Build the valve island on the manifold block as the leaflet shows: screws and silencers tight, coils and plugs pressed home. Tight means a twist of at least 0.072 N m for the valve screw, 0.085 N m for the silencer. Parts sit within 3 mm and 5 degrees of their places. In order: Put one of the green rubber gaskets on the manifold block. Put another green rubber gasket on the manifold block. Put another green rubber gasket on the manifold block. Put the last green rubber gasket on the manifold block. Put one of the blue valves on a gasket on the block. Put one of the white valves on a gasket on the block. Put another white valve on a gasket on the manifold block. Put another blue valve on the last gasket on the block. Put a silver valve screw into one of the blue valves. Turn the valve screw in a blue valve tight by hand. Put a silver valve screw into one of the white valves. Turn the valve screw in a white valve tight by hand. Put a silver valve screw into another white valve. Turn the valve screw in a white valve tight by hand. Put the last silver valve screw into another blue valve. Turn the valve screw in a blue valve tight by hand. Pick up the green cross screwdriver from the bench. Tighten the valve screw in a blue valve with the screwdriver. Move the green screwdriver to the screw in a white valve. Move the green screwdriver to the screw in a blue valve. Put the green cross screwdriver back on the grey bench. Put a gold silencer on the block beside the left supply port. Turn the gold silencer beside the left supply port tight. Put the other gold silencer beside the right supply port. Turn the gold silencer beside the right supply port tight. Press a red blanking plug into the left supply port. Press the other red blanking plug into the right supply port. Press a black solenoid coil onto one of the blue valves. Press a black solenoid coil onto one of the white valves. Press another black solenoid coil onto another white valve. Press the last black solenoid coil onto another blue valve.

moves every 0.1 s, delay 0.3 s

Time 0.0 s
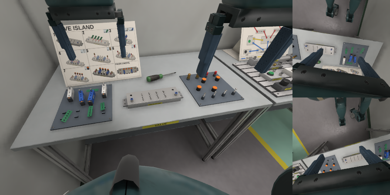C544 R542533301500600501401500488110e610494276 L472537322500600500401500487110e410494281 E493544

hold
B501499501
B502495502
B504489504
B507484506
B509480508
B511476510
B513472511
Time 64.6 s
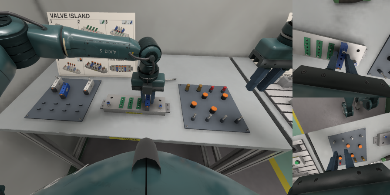C548 R578562314500600500400500507020e629515260 L503600333500600500600500493024e432528311 E500548

L481472507
L468476512
L458485516
L453493518e467496489
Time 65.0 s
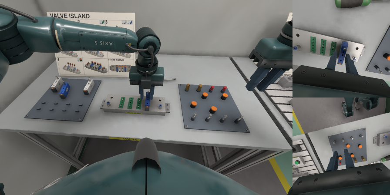C548 R578562314500600500400500507020e629515260 L501592333500600500600500493029e431525311 E500548

L451498519
L451499519
L451500519500500501500
L452500519
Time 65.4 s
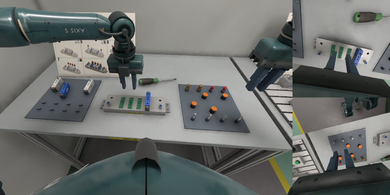C548 R578562314500600500400500507020e629515260 L482587341500600499600500493029e418522306 E500548

L452500519
L451501519
L451503519
L454507518
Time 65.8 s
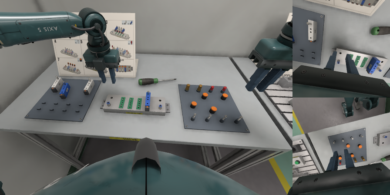C548 R578562314500600500400500507020e629515260 L460587349500600499600500493029e405523301 E500548

L457513517
L467517513e494505496
L481519508e498504499
L493514504e500505501
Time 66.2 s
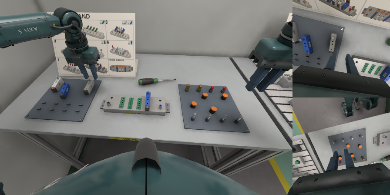C548 R578562314500600500400500507020e629515260 L440589357499600499600501493029e397526296 E500548

Le499503499
L500501500
hold
hold
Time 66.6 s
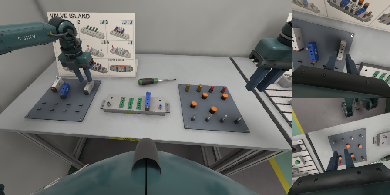C548 R578562314500600500400500507020e629515260 L432596360499600499600501493029e396529295 E500548

L501508500
L501516501
L500519501
L500517500
L500513500501500500500
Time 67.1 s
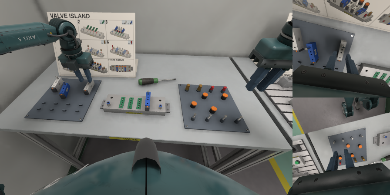C548 R578562314500600500400500507020e629515260 L432597360499600500600501493029e396529295 E500548

L500509500
hold
hold
L500500500500500500481
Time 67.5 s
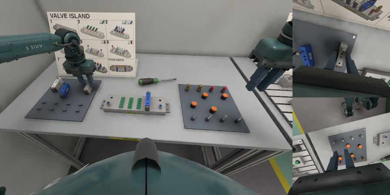C548 R578562314500600500400500507020e629515260 L432604360499600500600501493029e396532296 E500548

hold
hold
hold
hold
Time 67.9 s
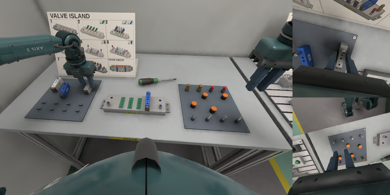C548 R578562314500600500400500507020e629515260 L432605360499600500600501493024e396533296 E500548

hold
L500491500
L502481499
L511472495
L522469490
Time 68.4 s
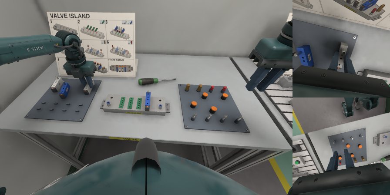C548 R578562314500600500400500507020e629515260 L432605360499600500600501493017e396533296 E500548

L533476486
L541486482499500500500
L544494481
L545498481
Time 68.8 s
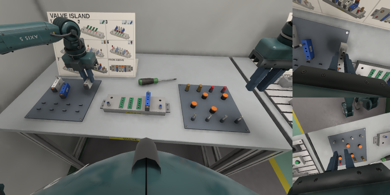C548 R578562314500600500400500507020e629515260 L439593357499600501600501493017e396528295 E500548

L545500481e518495511
L545500480e520494511
L544500481e523495512
L544500481
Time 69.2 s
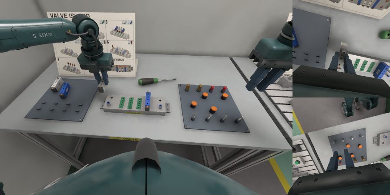C548 R578562314500600500400500507020e629515260 L458591349499600500600501493017e401526299 E500548

L545501481
L543502481
L538504484
L530506487
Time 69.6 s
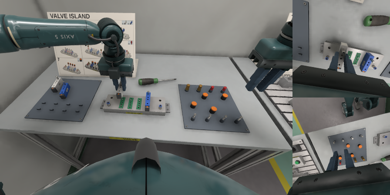C548 R578562314500600500400500507020e629515260 L478591340499600500600501493017e411524304 E500548

L518509492
L507510497
L501507500
hold
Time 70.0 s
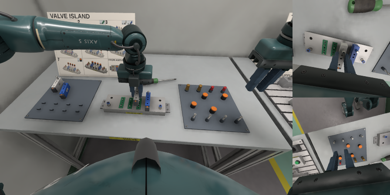C548 R578562314500600500400500507020e629515260 L493593334499600500600501493017e423524309 E500548

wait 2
L500501500
L500503500
L500504501
L500505501
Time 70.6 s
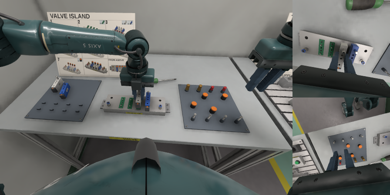C548 R578562314500600500400500507020e629515260 L494596334500600500600500493017e424525309 E500548

L500505500
L500505500
L500505500
L500506500
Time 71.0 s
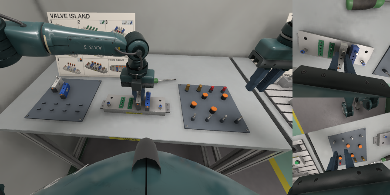C548 R578562314500600500400500507020e629515260 L494597334500600500600500493017e424526309 E500548

L500503500
hold
hold
L500501501500500500510
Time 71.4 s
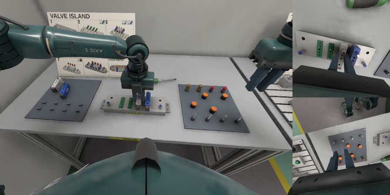C548 R578562314500600500400500507020e629515260 L494599334499600500600500493017e425527310 E500548

L500501501500500500507
hold
hold
L500494499
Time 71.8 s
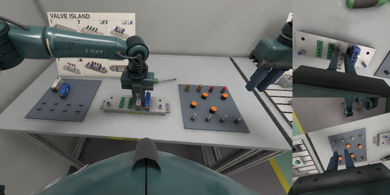C548 R578562314500600500400500507020e629515260 L494600334499600500600501493024e425528310 E500548

L500485499
L494477502500499500505
L483472505
L470474508500498500500
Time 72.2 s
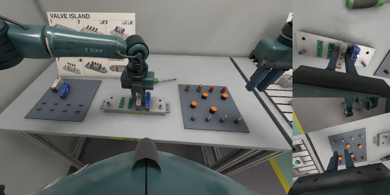C548 R578562314500600500400500507020e629515260 L494598334499600500600501493024e424527310 E500548

L459483512500498500500e469490486
L453490514500498500500
L451494515500498500500
L451497514
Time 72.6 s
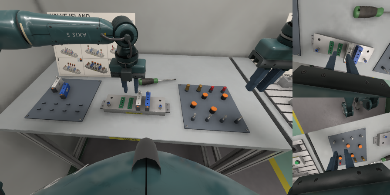C548 R578562314500600500400500507020e629515260 L484587336500600500600500495029e418522307 E500548

L451499515500499500500
L451500515500498500500
L451501514
L451501514500498501500
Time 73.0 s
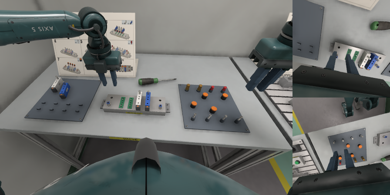C548 R578562314500600500400500507020e629515260 L463585343500600500600500498029e404521299 E500548

L451500515
L452500515500498500500e487500488
L452500515
L452500515500499500500
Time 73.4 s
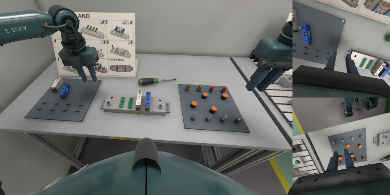C548 R578562314500600500400500507020e629515260 L441585349500600500600500500029e393524292 E500548

L451501514500498500500
L452503514
L451505515501499501500
L454509515501498501500
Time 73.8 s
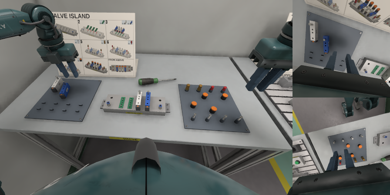C548 R578562314500600500400500507020e629515260 L420585356500600499600500502029e388525288 E500548

L458515513
L469518510500498500500
L483518506500498500500
L493513503
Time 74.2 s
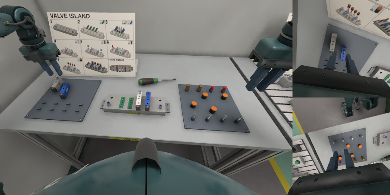C548 R578562314500600500400500507020e629515260 L399588362500600500600500505029e387528287 E500548

L498506501
hold
hold
hold
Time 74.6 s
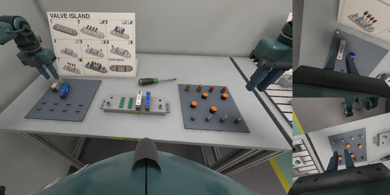C548 R578562314500600500400500507020e629515260 L392595364500600500600500507029e388532289 E500548

L500509500
L499517501500500501500
L499520501
L500518500
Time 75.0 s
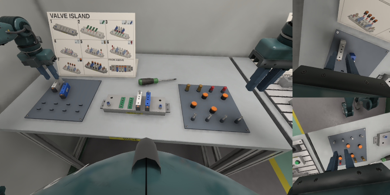C548 R578562314500600500400500507020e629515260 L392595364500600500600500507029e388532289 E500548

L501514500
L500509500
L500504500
hold
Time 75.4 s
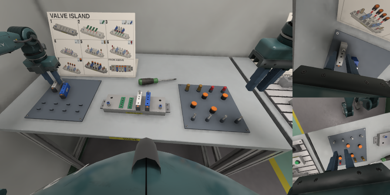C548 R578562314500600500400500507020e629515260 L392603364499600500600501507029e389535290 E500548

L500500500500500500481
hold
hold
hold
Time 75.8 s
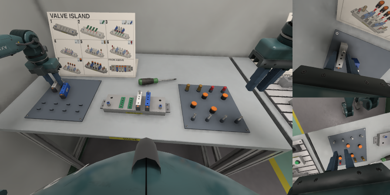C548 R578562314500600500400500507020e629515260 L392605364499600500600501507029e389536290 E500548

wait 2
L500490500
L502480500
L509469497500501500500e497484495
L518464493500502500500e496481495
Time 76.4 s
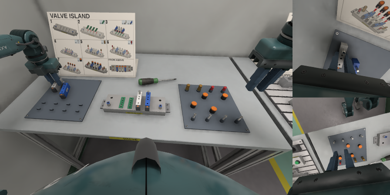C548 R578562314500600500400500507020e629515260 L392605364499600500600501507017e389536290 E500548

L530467490500502500500e496483494
L539477487499502500500e498487495
L544486485499502500500
L547492485499502499500
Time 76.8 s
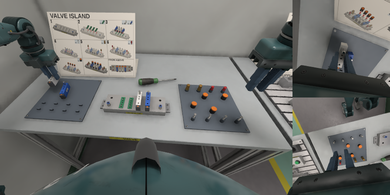C548 R578562314500600500400500507020e629515260 L396593363499600500600501505017e388530288 E500548

L548496485500502499500
L548498485500502500500
L547499485
L548500485500502499500
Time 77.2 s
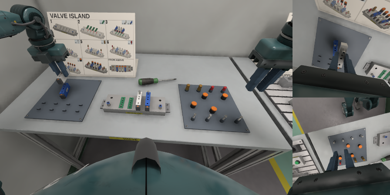C548 R578562314500600500400500507020e629515260 L414586357499600500600501503017e387526287 E500548

L548500484
L548500484499502500500e516493513
L547500485e520491515
L548500485500501500500
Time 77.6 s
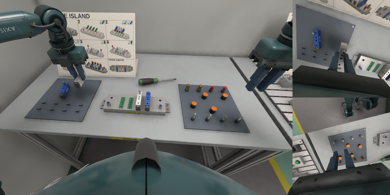C548 R578562314500600500400500507020e629515260 L435585350499600500600501500017e390525290 E500548

L547501485500502499500
L548502485
L548505485500501500500
L545508485500502500500
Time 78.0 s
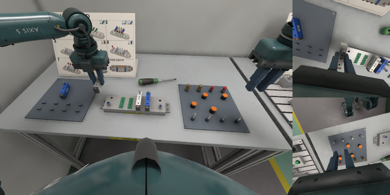C548 R578563314500600500400500507020e629515260 L456586343499600500600501498017e399522296 E500548

L537514488
L528518491500502499500
L515518495
L505514499500501500500
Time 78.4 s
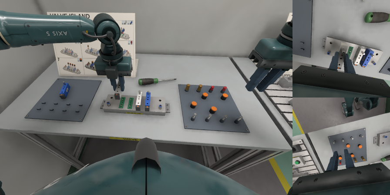C548 R578562314500600500400500507020e629515260 L477588337499600500600501495017e410522303 E500548

L500507500
L499502500
hold
hold
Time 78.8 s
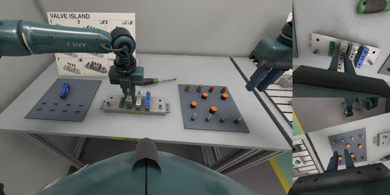C548 R578562314500600500400500507020e629515260 L485595334500600500600500493017e416525307 E500548

L500501500
L500503501
L500504501
L500504500
L500504500
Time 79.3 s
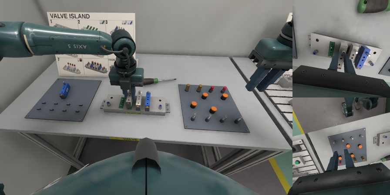C548 R578562314500600500400500507020e629515260 L485596334500600500600500493017e416526307 E500548

L500505500
L500505500
L500500500
hold
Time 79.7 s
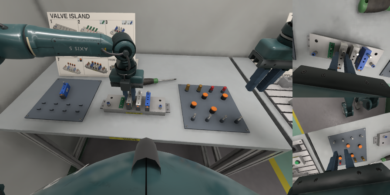C548 R578562314500600500400500507020e629515260 L485598334500600500600500493017e417527307 E500548

hold
hold
hold
hold
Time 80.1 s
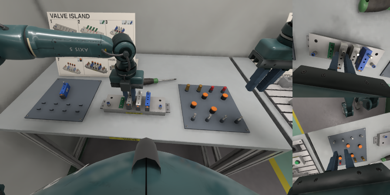C548 R578562314500600500400500507020e629515260 L485598334500600499600500493017e416527307 E500548

hold
L500500501
L500501501
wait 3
L500500500
hold
L501500500
hold
L500500501
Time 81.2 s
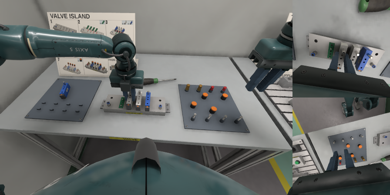C548 R578562314500600500400500507020e629515260 L485598334500600499600500493017e416527307 E500548

L500501501
hold
L500502500
L500502500
L500503501
L500503501
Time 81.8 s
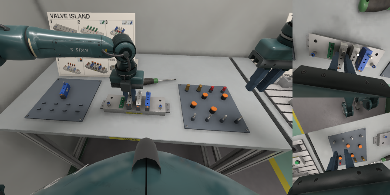C548 R578562314500600500400500507020e629515260 L485599334500600499600500493017e417527307 E500548

hold
hold
L500501501501500500510
L500501501501500500507
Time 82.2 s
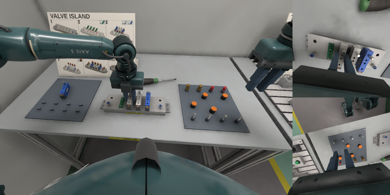C548 R578562314500600500400500507020e629515260 L485600334500600499600500493017e417528307 E500548

hold
hold
L500498499
L500490499
L497480500500499500505
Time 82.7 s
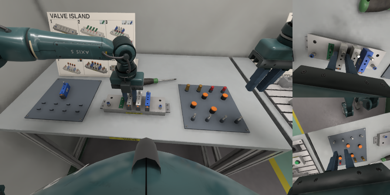C548 R578562314500600500400500507020e629515260 L485600334500600500600500493024e417528307 E500548

L487474503500498500500
L476473506499496500500
L465481509499496500500
L456489511500497500500
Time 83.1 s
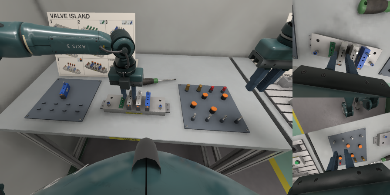C548 R578562314500600500400500507020e629515260 L484594334500600500600500494029e416526307 E500548

L451495511500497500500
L451498512500497501500
L451500512500497501500
L452500512500497500500e477502482
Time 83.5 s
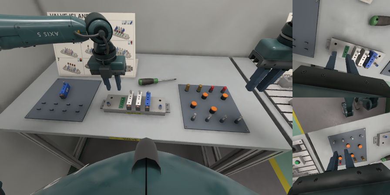C548 R578562314500600500400500507020e629515260 L467587339500600500600500499029e405523301 E500548

L452500512500497500500e480502483
L452500512500497500500e483501484
L451501512500497501500
L452500513500497501500
